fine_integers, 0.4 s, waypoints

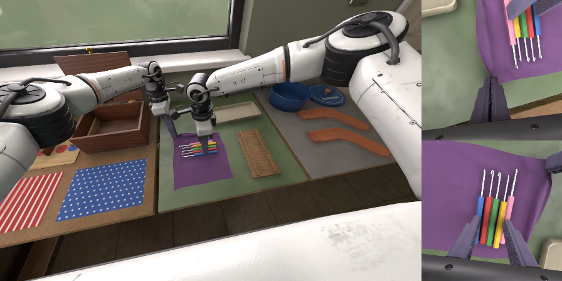R 483 -44 28, 0 0 -100, 100 2 0, 45. L 567 76 24, -21 -10 -97, -98 3 21, 2. Base. Head -10 52. Camera 144 -13 495, 61 -11 -79, -17 -98 0
48301,-4386,2774,-21938,-22470,-35,4478,56719,7567,2405,20488,-20793,-1087,179,0,0,0,-1757,9077

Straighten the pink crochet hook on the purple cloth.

48280,-4251,2767,-21976,-22431,-13,4478,56688,7567,2440,20485,-20788,-1093,0,-34,5,-5,-1925,9025
